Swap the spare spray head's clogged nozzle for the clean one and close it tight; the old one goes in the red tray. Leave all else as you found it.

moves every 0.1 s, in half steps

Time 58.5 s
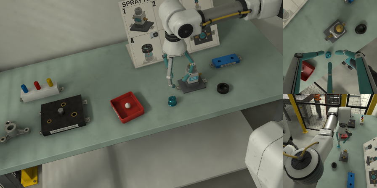C547 R512703452501600500555499417045t500471699i525514699m475515700e603630454

R468554463
R485532481
hold
hold
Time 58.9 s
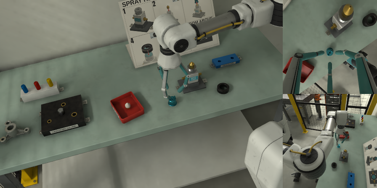C547 R508711448500600500555500417045t500471699i525514699m475515700e599634454

hold
hold
R501516497
R502534499
R502550499
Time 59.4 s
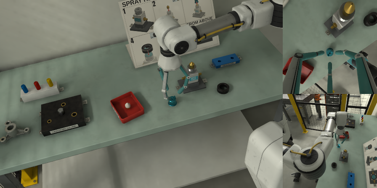C547 R508713448500600500555500417045t500471699i525514699m475515700e599636454

R499552498
R498544497
R499534496
R501518497
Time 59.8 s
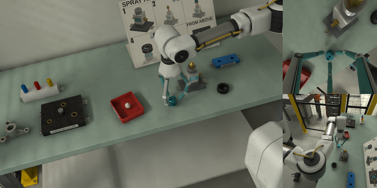C547 R508722448500600500555499417045t500471699i525514699m475515700e599640454

hold
hold
hold
Rt500503500i498499500m503498500
Rt500508500i493496500m508495500
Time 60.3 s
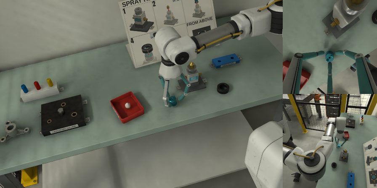C547 R508723448500600500555500417042t500472699i524514699m477514700e599641454

Rt500512500i490494500m511494500
Rt500511500i490494500m505497500
Rt500504499i495497499m506497498
Rt500506497i491495496m510493495
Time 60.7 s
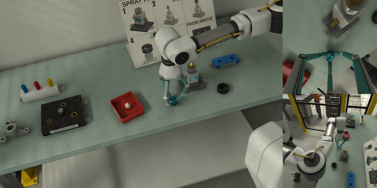C547 R508723448500600500555500417026t500481700i517510700m483510700e599641454

R499496498t500507497i491494496m512492495
R499482498m510494497
R500460500i491495497
R506430506500502500500t500508498i490495497m510494497e514460503
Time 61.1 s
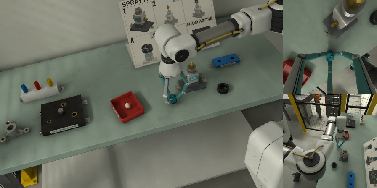C547 R508719448500600500555500417025t500481699i517509699m484509699e599640454

R517406515e519446504
R533392531500504500500m511493496e534440504
R545388547500506500500i489494496
R560394561500508500500t500508497m512493496
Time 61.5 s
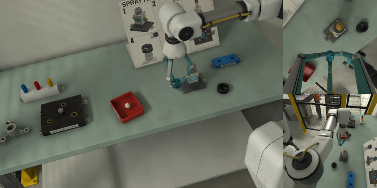C547 R514701454500600500553500415024t500481699i516509699m484509699e605630455

R568404570t500509497
R573420574499506498500
R570438573501506497500i488493496m513492496
R558468558e545484496
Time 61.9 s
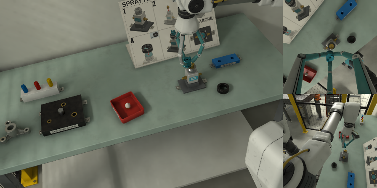C547 R526688468500600500549500413024t500481698i516509699m484509699e616624454

R541498540502504499500m513492495
R522520519t500510498m514492495
R507528507t500510497i487492495
R500528500
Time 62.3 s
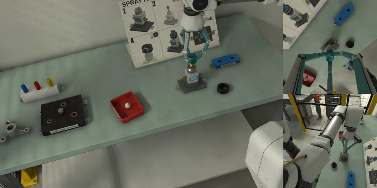C547 R530692472500600500548500412024t500481699i516509699m485509699e620625454

R498528497i486492495m514491495
R498526497
R499524496
R501516497
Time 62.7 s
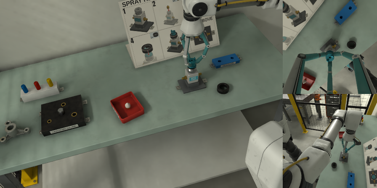C547 R530696472500600500548500412024t500482698i516509699m485509699e620627454

hold
hold
hold
Rt500505499i493496498m507496498
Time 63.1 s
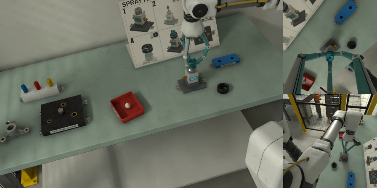C547 R530697472500600500548500412024t500481698i516509699m484509699e620628454

Rt500501500i500500501m500500501
Rt500499500i501500500m499500500
R499496498t500498500i501501500m499501500
R498484497i502501499m498501499
R498466497t500497500i502501500
R501450494t500491500i507504500m491505500
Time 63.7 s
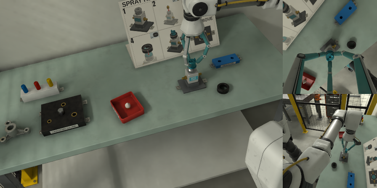C547 R530695472500600500548500412030t500478699i519511699m482511699e620627454

R508444494500498500500t500485500i512507500m487507500
R531458484i511506500
R555480475500496500500t500494501m494504500
R584510463500496500500e589508486
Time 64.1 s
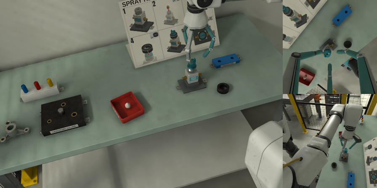C547 R534688470500600500549500413058t500464699i530517699m469518699e625624454

R599534458500494500500e602516480
R604558457499494498500e606526475
R596572460499494498500
R579586467499494498500t500499500i501501501
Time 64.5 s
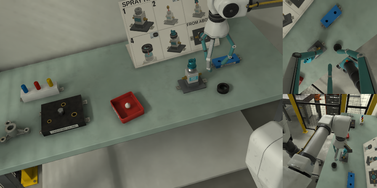C547 R552696464500600500552500415059t500464700i531518699m469518699e643628450

R560590472499494498500
R537580480
R518562488500496500500
R506536494
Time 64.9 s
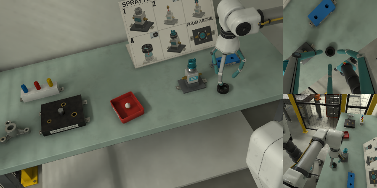C547 R560711460500600500555500416060t500463700i532519700m469518699e651635447

hold
hold
hold
R499516498
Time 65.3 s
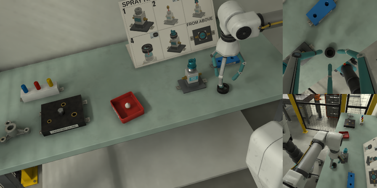C547 R560713460500600500555500417060t500463700i532519700m469518699e651636447

R501534497
R501550497
R501550497
R499542498e503514498
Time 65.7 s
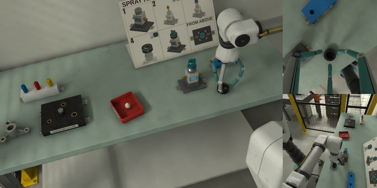C547 R561721460500600500555500417060t500463700i532519700m469518699e651639447

R499532498
R498518497
R498508497
hold
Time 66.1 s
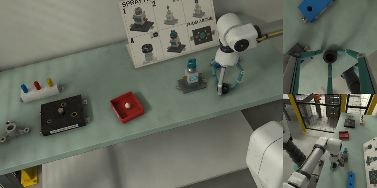C547 R561725460500600500555500417060t500463700i532519700m469518699e650641447

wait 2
Rt500506500i495497500m505497500
Rt500512500i490494500m509494500
Rt500512500i489494500m510494500
Rt500505498i493496498m506496498
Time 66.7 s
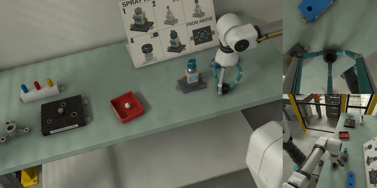C547 R561725460500600500555500417045t500472700i525515700m475515700e650641447

Rt500510496i486492495m514492495
Rt500517494i477486491m523487492
R499488498t500519495i476486492m524486492
R499472498t500518495
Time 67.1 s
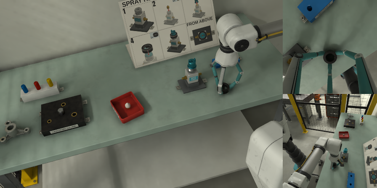C547 R561725460500600500555500417042t500473698i524514699m476514699e650641447

R497448499m523487492
R493422500
R483400504
R469386508
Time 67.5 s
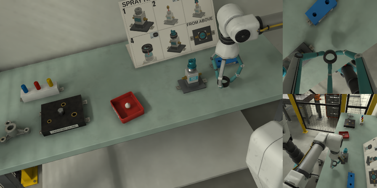C547 R560713461500600500555500417042t500473698i524514699m476514699e650636447

R452382515e456448517
R435386522e440448521
R420398527e422452523
R407412533e407460523
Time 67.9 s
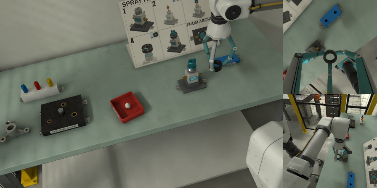C547 R550694465500600500555500417042t500473698i524514699m476514699e640627451

R401436535e401468521
R402460537e403482517
R420490527e421496512
R449514517e454508507
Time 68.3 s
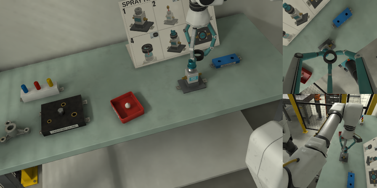C547 R533686471500600499555499417042t500473698i524514699m476514699e623623454

R476530507
R491532501
R499526498
hold
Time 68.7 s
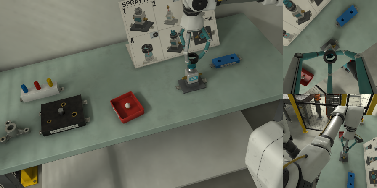C547 R530692472500600500555500417042t500473698i524514699m476514699e620625454

hold
Rt500516496i476485491m524487492
hold
R498498497
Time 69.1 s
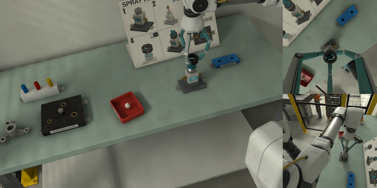C547 R530692472500600500555500417042t500473698i524514699m476514699e620626454

hold
hold
hold
R498498497
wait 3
R498498497
R498502497
R498506497
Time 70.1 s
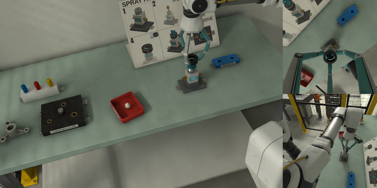C547 R530693472500600500555500417042t500473698i524514699m476514699e620626454

R499510496
R499510496
R501510497
R499510498
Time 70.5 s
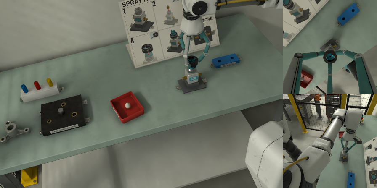C547 R530695472500600500555500417042t500473698i524514699m476514699e620627454

R499512498
R498512497
R499510496
R499510496
